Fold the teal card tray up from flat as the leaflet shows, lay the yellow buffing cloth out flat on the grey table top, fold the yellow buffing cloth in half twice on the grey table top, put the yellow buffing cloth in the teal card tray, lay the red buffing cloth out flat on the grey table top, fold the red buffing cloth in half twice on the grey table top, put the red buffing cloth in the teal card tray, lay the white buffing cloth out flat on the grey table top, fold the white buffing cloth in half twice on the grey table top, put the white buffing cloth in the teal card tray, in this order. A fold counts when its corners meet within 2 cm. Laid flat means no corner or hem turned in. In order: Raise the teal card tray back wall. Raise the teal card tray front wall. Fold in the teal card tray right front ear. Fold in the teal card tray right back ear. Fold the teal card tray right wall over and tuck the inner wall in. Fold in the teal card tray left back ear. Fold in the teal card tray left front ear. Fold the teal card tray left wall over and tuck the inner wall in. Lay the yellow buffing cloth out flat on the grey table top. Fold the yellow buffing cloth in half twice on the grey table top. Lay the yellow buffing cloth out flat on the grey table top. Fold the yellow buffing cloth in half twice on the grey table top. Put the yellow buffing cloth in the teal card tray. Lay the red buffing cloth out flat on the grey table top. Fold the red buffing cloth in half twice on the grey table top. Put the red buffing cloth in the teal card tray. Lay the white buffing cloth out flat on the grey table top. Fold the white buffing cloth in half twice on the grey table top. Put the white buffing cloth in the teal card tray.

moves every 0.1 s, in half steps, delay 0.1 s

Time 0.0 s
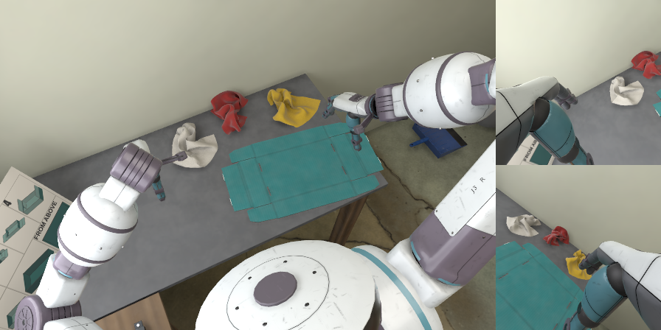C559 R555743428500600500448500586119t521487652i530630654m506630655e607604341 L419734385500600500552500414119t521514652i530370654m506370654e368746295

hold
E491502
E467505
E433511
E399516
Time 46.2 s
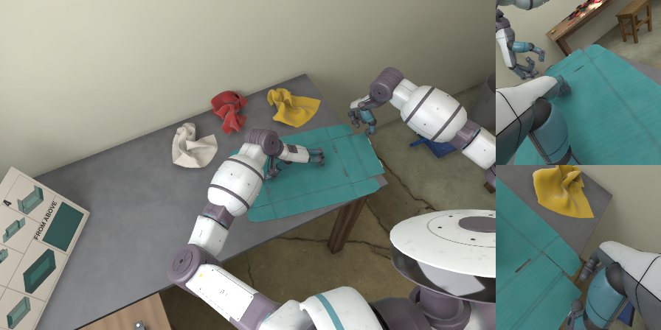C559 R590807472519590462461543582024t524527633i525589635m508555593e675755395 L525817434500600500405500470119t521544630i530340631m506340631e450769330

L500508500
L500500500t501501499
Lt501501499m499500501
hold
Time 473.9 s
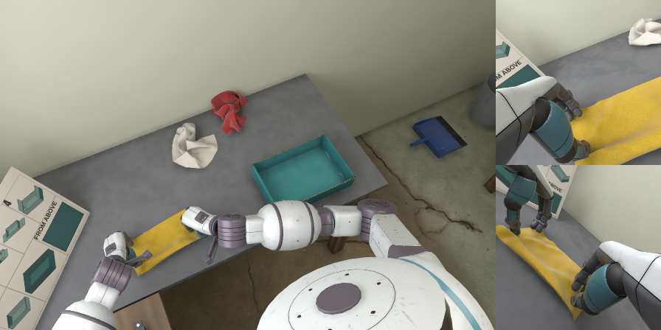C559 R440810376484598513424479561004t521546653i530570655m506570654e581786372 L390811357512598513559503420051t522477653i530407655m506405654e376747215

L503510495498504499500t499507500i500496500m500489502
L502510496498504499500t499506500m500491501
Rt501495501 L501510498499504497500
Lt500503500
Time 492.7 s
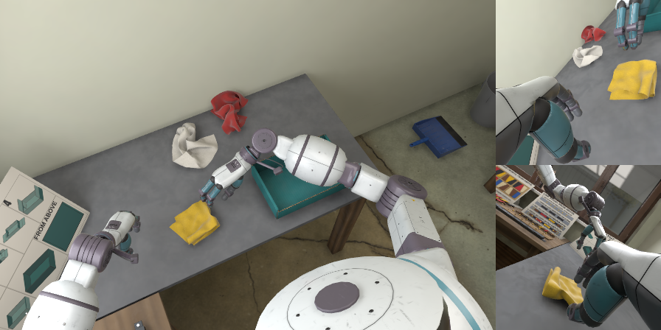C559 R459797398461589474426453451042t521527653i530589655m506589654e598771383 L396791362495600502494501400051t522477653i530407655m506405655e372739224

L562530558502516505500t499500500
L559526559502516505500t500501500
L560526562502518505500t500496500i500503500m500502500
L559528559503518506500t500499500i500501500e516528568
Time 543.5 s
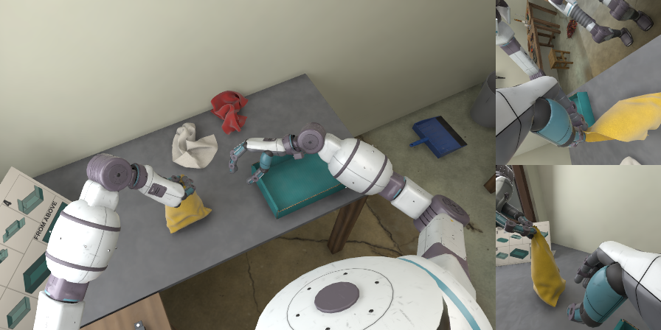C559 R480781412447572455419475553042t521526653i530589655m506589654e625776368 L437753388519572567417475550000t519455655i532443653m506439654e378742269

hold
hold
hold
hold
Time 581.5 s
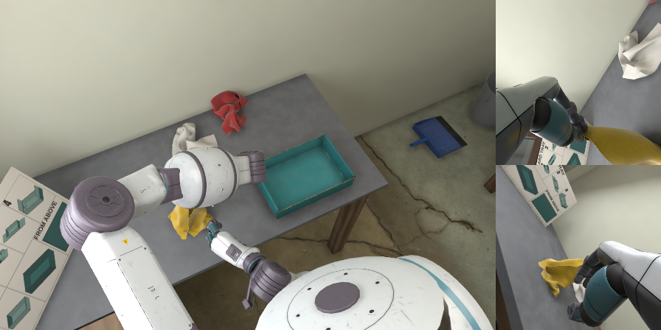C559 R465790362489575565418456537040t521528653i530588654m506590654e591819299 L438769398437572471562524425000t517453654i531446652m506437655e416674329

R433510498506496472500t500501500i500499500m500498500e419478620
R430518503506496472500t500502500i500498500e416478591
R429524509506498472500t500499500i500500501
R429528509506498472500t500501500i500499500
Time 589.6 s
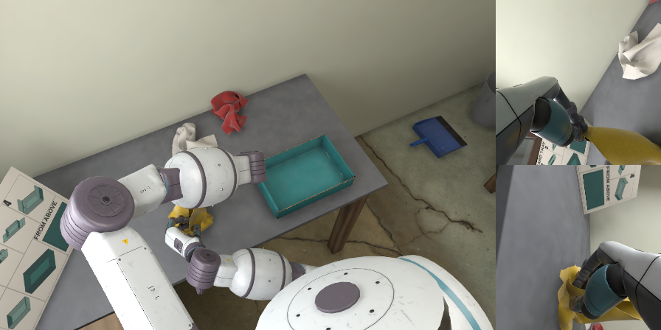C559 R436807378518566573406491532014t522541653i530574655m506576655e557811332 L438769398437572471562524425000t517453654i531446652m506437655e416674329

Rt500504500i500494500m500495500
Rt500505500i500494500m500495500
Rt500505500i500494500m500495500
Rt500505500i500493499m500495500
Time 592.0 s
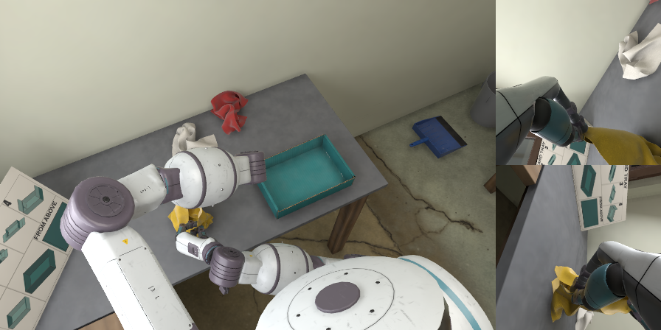C559 R443799372503565576401491511000t521550654i531562655m506563654e570810338 L438769398437572471562524425000t517453654i531446652m506437655e416674329

R500498500
hold
L498500499501504498500
R498498499 L496498498501508498500
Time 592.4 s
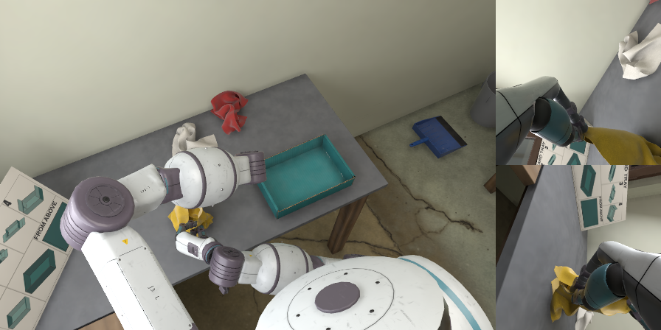C559 R443798372503565576401491511000t521550654i531562655m506563654e570810338 L438769398437572471561524425000t517453654i531446652m506437655e416674329

R497496496500498500500 L493496496500514496500
R497496496 L489498494498522495500
R499496497500498500500 L488498493499524493500
R497494496500496500500 L488496493498524492500e464478462
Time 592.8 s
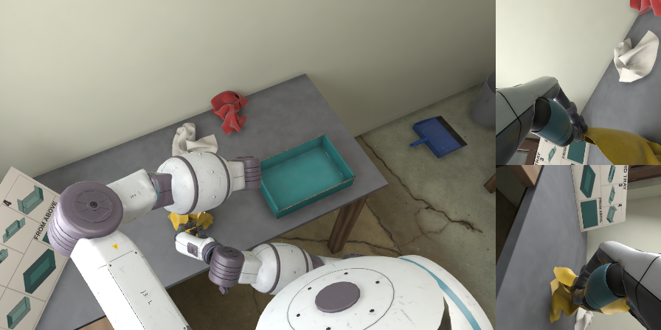C559 R443798371502565576401491510000t521550654i531562655m506563654e570810338 L436769398436574479552522418000t517453654i531446652m506437655e412672325

R497494496 L488496493499526490500
R497496496500498500500 L487496495499526493500
R497498494500498500500 L485496494499526493500e463482455
R496496495500496500500 L487496495499524490500
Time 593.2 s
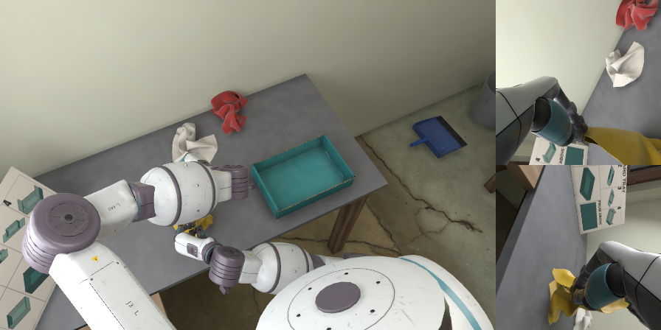C559 R442797370500565576401491508000t521550654i531562655m506563654e570809339 L433768397437577490537518409000t517453654i531447651m506437655e404668317

R496496495 L488498493499524490500
R497494496500498500500 L488496493499526493500
R498496495500498500500 L486498492499526493500e463488450
R497496496500498500500 L486498492499526490500i498508496e457500445
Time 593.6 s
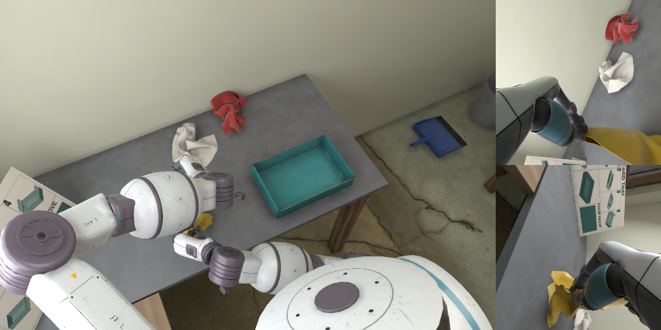C559 R442796369499565576401491506000t521550654i531562655m506563654e569810340 L431768396440580500521516403000t517453654i531447651m506437655e397665307

R496496495500496500500 L487496495499524490500e446524436
R497498494t504530488 L486500492499524490500
R496496495 L483498493499526493500
R496492498500498500500 L484492496499526493500
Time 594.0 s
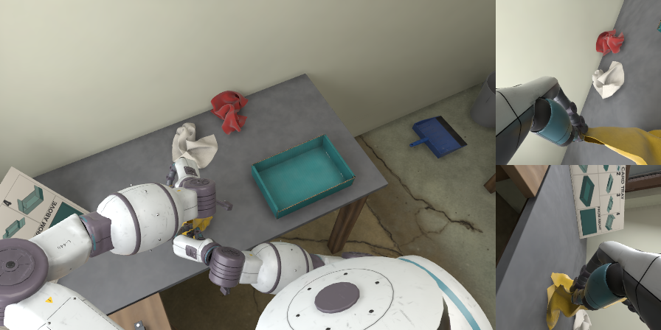C559 R441795368497565576400491504000t521550654i531562655m506563654e569809340 L428767395446584511502514401000t517453654i531448651m506436655e385668292

R497496496500496500500 L487498495499526490500
R497494496 L487498495499526490500e464518440
R497496496500498500500 L485498494499526490500e462532436
R497496496500498500500 L483498493500524491500
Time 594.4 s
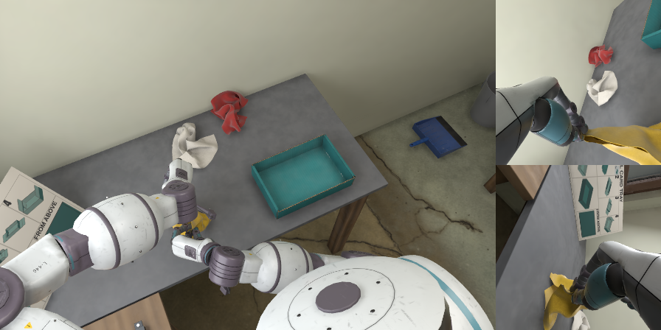C559 R440793368496565576400491502000t521550654i531562655m506563654e569809340 L426766395453586518486513402000t516453654i531448651m506436655e380669283

R498498495500496500500 L482500495499524493500
R497494496500496500500 L486494497499526493500
R497496496 L486496497498526492500
R496494495500498500500 L484498496497526489500e486502458
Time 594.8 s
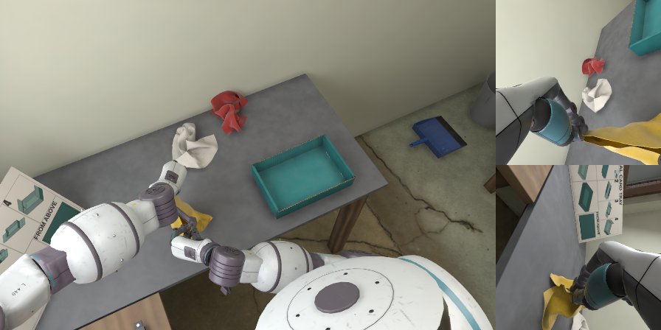C559 R440793367494565575400491500000t521550654i531562655m506563654e568808341 L424766394461589525469513406000t516452654i531448651m506436656e375672272

R497494494 L483498498499524490500e485510460
R496494495500496500500 L484498496499524490500e488510464
R494488494496494498500 L481496497497524494500e494496474
R490472493491492495500 L479488500494524494500e503472486
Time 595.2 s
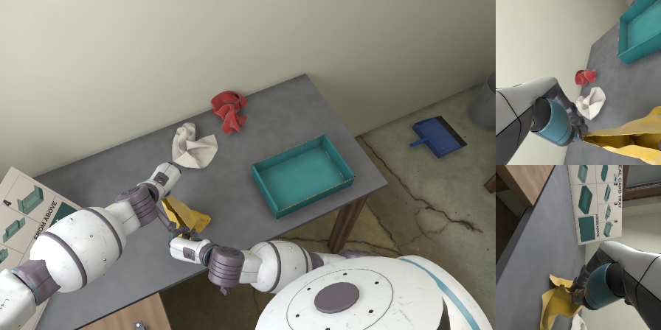C559 R439792365493566575400492497000t521550654i531562655m506563654e568808342 L421766393471591530453514413000t516452654i531448651m506435656e372673264

R486462492487490495500 L480482503494520494500e513452498
R483462493485490494500e457482529 L479484500491518495500e518446505
R480456496483490493500e459466551 L478478504492516498500e517452507
R480454496481488494500e462448575 L478480504492516498500e504484500
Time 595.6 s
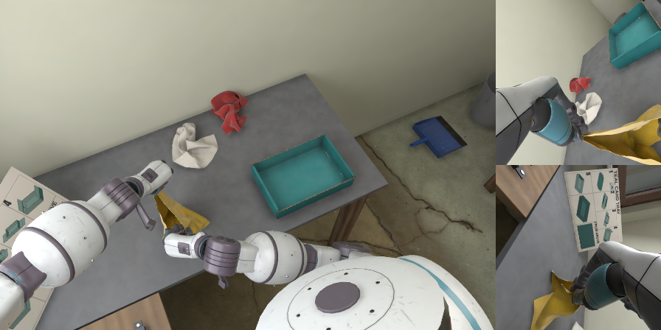C559 R435784364490572568401495491000t520550654i531562655m506563654e561805346 L417762393478593529441511420000t516452654i531449651m506435656e374665263

R480452496481488494500e467436587 L478482502492516498500e487530486
R481450494481486492500e462438575 L477482501490518497500e475566479
R478446490480486491500e459434571 L474478502490520497500
R479444489477486492500e458434564 L472478501490520497500
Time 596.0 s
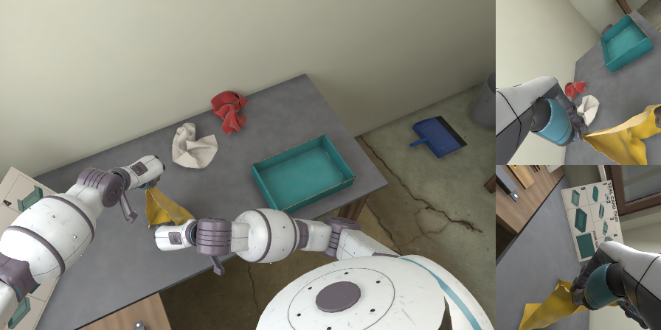C559 R430773361488582556402499481000t520550654i531562655m506563654e551790365 L411758394484595525431507428000t516452654i531449651m506435656e371672260

R480442491477486492500e462424566 L475476505492520498500
R479442493477486492500e462428557 L477478505489520499500
R476442494477484492500e467422557 L475478505489520499500
R474444493477484492500e467426548 L474478502490520497500
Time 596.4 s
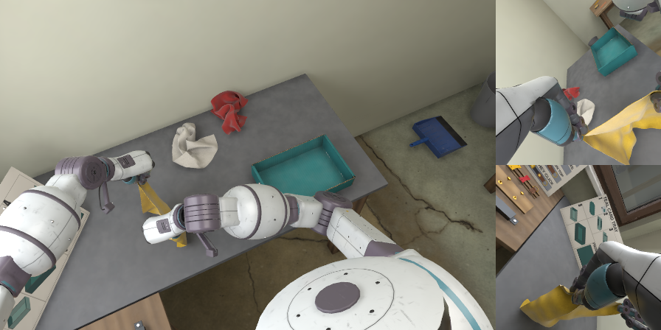C559 R427763359488589544404501472000t520550654i531562655m506563654e545778375 L407753394488597522422504438000t516452654i531449651m506435656e370677261

R473444495477486492500e472422547 L472476501490520497500
R474446493477486492500e470428538 L474476502489520499500
R475446496477486492500e476424539 L477476505489520499500
R478454495481488494500e479438530 L480480507492516498500t509469488
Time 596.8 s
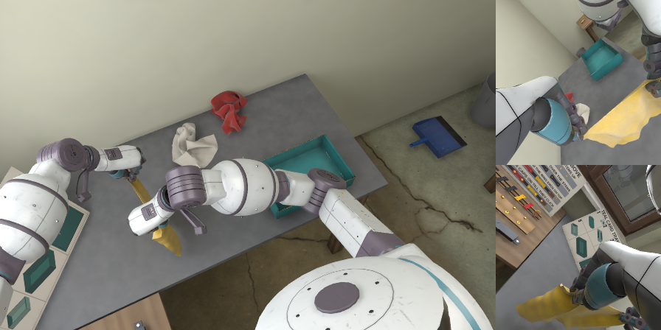C559 R421752357490595528408501462000t520550654i531561655m506563654e539762385 L402748394492598517414502450000t515452654i531449651m506435656e371679265

R484462496484492496500 L483484507494512499500
R491480495490494497500 L487492502496508500500
L495496502
L497500501499500502500
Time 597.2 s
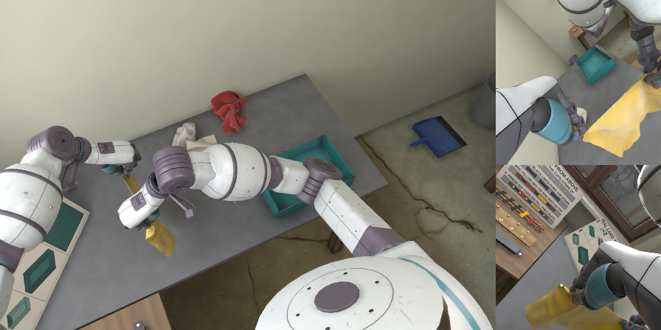C559 R418745356492598519410501456000t519550654i531561655m506563654e534753388 L399745395495599513410502457000t515452654i531449651m506435656e372680269

hold
hold
hold
hold
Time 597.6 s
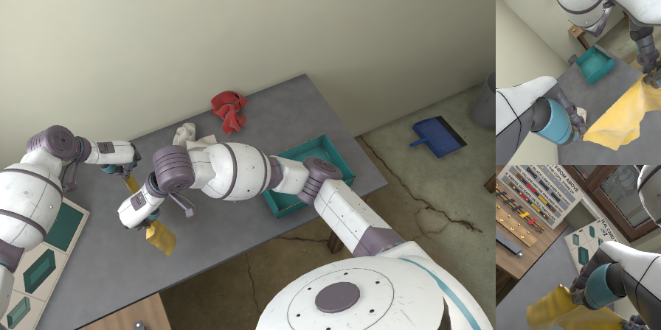C559 R418745356492598519410501456000t519550654i531561655m506563654e534753388 L399745395495599513410501457000t515451654i531449651m506435656e372680269

hold
hold
hold
hold
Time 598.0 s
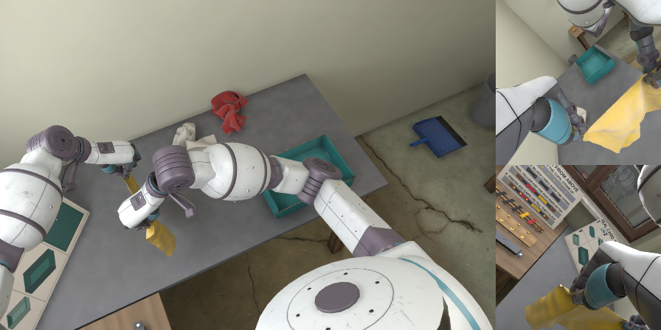C559 R418745356492598519410501456000t519550654i531561655m506563654e534753388 L399745395495599513410501457000t515451654i531449651m506435656e372680269

hold
hold
hold
hold
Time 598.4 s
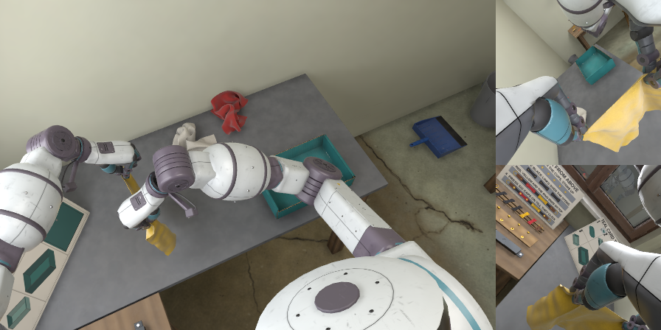C559 R418745356492598519410501456000t519550654i531561655m506563654e534753388 L399745395495599513410501457000t515451654i531449651m506435656e372680269

hold
hold
hold
hold
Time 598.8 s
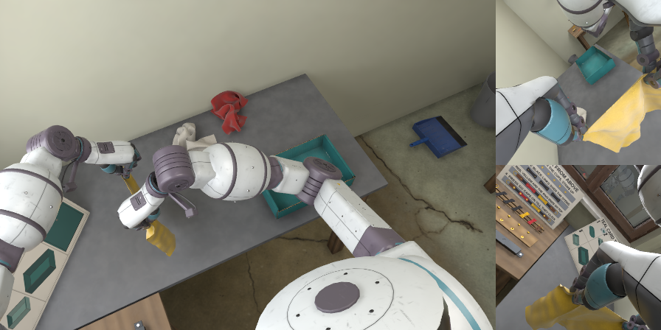C559 R418745356492598519410501456000t519550654i531561655m506563654e534753388 L399745395495599513410501457000t515451654i531449651m506435656e372680269

hold
hold
hold
hold
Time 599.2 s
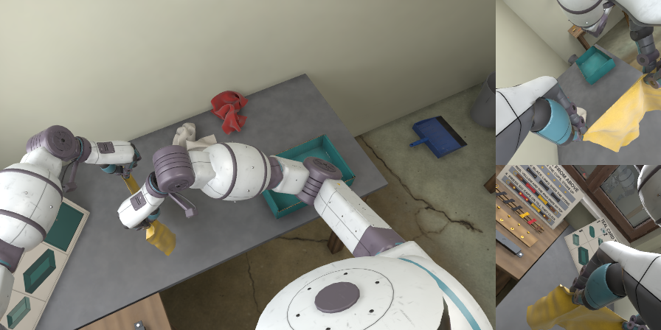C559 R418745356492598519410501456000t519550654i531561655m506563654e534753388 L399745395495599513410501457000t515451654i531449651m506435656e372680269

hold
hold
hold
hold
